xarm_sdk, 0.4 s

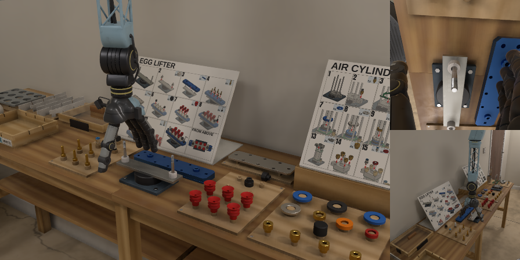R 612 83 847, 0 0 -100, 100 -5 0, 152, tips 0 -92 176, 30 90 178, 0 89 179, -30 90 178. Base. Camera -279 -722 1381, 79 50 -36, 53 -85 -1
arm.set_servo_cartesian([612.1, 82.8, 847.2, 180.0, 0.1, 86.9])
arm.set_gripper_position(850)
arm.move_thumb(0.0, -92.0, 176.5)
arm.move_index(30.3, 90.3, 178.3)
arm.move_middle(0.0, 89.1, 178.7)
arm.move_ring(-30.3, 90.1, 178.4)
base.move(0.0, 0.0, 0.0)

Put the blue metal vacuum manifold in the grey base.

arm.set_servo_cartesian([627.3, 53.2, 868.4, 180.0, 0.1, 86.9])
arm.move_thumb(0.0, -90.4, 175.6)
arm.move_index(30.3, 88.5, 178.6)
arm.move_middle(0.0, 88.2, 178.3)
arm.move_ring(-30.3, 89.3, 178.2)
